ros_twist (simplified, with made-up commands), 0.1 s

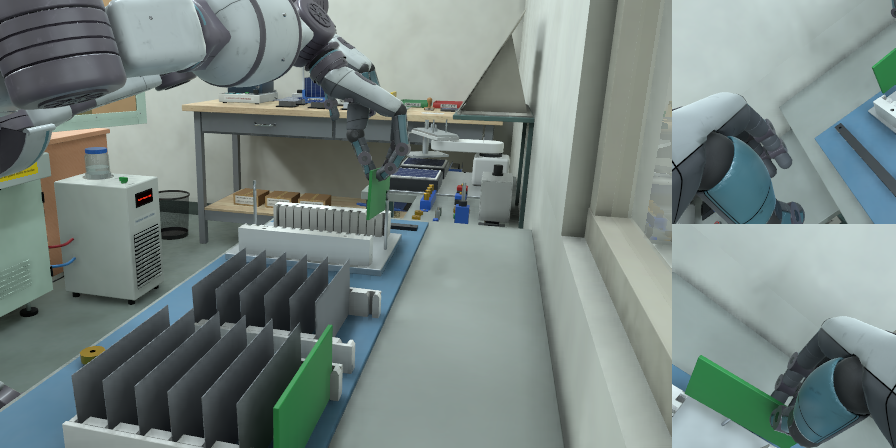R 871 46 167, 5 -10 -99, 98 -17 7, 0, tips 22 48 153, 31 67 154, 6 67 154. L 799 390 226, -1 0 -100, -97 26 1, 41, tips 22 -27 153, 30 -89 155, 6 -88 155. Base. Camera 885 -949 351, -8 96 -27, 100 9 2

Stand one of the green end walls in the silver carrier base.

right_twist: {linear: {x: -0.007, y: -0.003, z: -0.026}, angular: {x: 0.04, y: -0.01, z: 0.04}}
right_gripper: {position: 0.000}
right_thumb: {thumb_x: 0.000, thumb_y: 0.000, thumb_z: 0.000}
right_index: {index_x: 0.000, index_y: 0.000, index_z: 0.000}
right_middle: {middle_x: 0.000, middle_y: 0.000, middle_z: 0.000}
left_twist: {linear: {x: 0.000, y: 0.000, z: 0.000}, angular: {x: 0.00, y: 0.00, z: 0.00}}
left_gripper: {position: 0.041}
left_thumb: {thumb_x: 0.000, thumb_y: 0.000, thumb_z: 0.000}
left_index: {index_x: 0.000, index_y: 0.000, index_z: 0.000}
left_middle: {middle_x: 0.000, middle_y: 0.000, middle_z: 0.000}
cmd_vel: {linear: {x: 0.000, y: 0.000}, angular: {z: 0.00}}
